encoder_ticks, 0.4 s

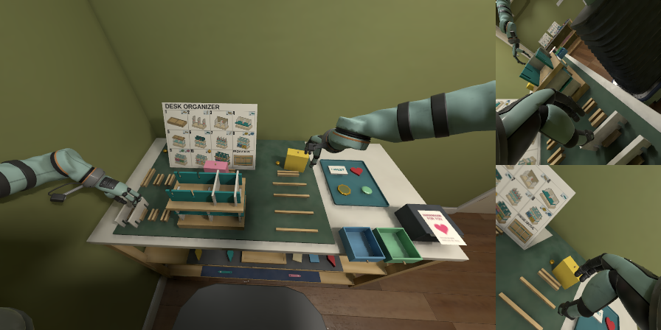R joints 118 63 -126 112 -131 42 -97, 528 -191 1020, 0 9 -100, 100 0 0, 50, tips 13 8 105, 18 70 106, 3 70 106. L joints 54 88 -76 84 -61 75 55, 398 427 910, 0 0 -100, 0 100 0, 25, tips 12 -20 105, 18 -58 105, 4 -58 105. Torso joints 290. Base. Camera 117 5 1418, 68 3 -73, 4 -100 0
3391,2763,611,3322,557,2531,941,50,13,8,105,18,70,106,3,70,106,2659,3055,1182,3004,1359,2903,2669,25,12,-20,105,18,-58,105,4,-58,105,290,0,0,2048

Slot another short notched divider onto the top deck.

3391,2763,611,3321,558,2531,941,50,13,8,105,17,70,106,3,71,106,2641,3036,1179,2989,1363,2881,2660,26,12,-20,105,18,-58,105,4,-58,105,290,0,0,2048
